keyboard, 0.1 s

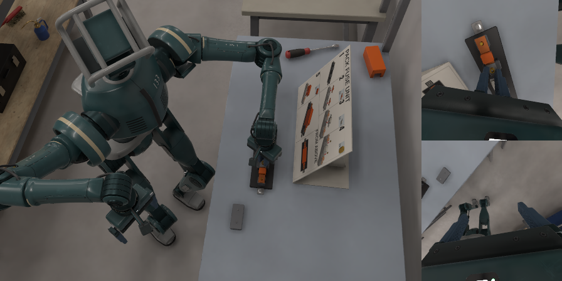R -276 1059 386, 0 100 0, -62 0 -78, 110. L 78 1328 693, 0 100 0, -74 0 67, 14. Base. Camera 1392, -7 86 51, 100 8 0

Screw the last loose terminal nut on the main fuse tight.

L> f4
